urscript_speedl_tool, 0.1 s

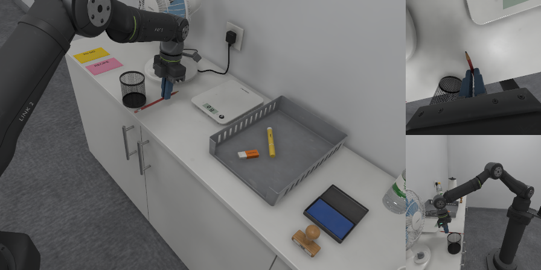R -78 622 844, -11 99 -11, 65 -1 -76, 6. Camera 679, 5 69 73, 100 -7 0

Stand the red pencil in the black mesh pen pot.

speedl(in_tool([-0.003, 0.006, -0.162, -0.10, 0.58, 0.31]), a=5)
rq_move(255)
